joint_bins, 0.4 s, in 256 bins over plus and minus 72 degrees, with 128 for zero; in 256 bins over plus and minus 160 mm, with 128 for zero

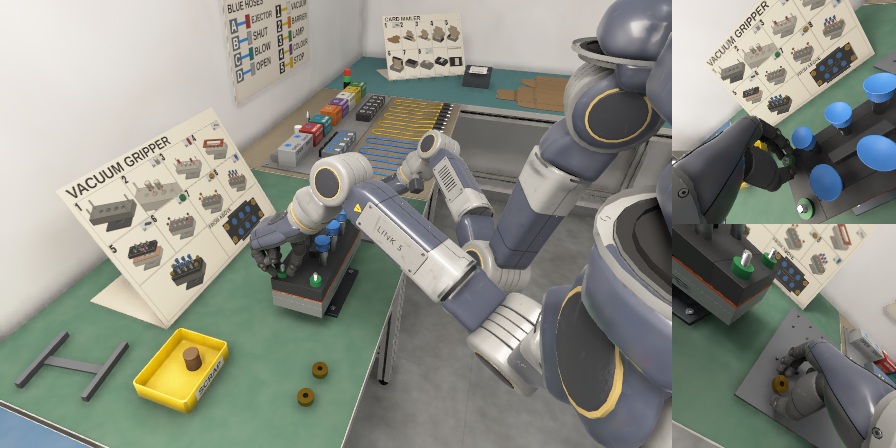R joints -1 18 56 93 17 -84 -61, 430 -411 823, 0 0 -100, 99 11 0, 34, tips 15 22 124, 24 71 126, 7 72 125, -10 40 66, -22 39 60. L joints -74 44 50 83 -48 -76 22, 501 -76 926, 0 0 -100, -100 -5 0, 12, tips 16 -31 124, 24 -58 126, 6 -59 126, -10 -42 57, -22 -41 52. Torso joints 615. Base. Camera 194 401 1411, 32 -75 -57, -92 -40 0

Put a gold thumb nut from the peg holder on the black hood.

128 128 128 128 128 128 128 48 128 129 128 128 123 128 128 123 128 128 128 128 128 128 128 128 128 128 128 128 128 128 52 130 136 130 129 123 129 128 123 130 128 128 128 128 128 128 128 128 128 128
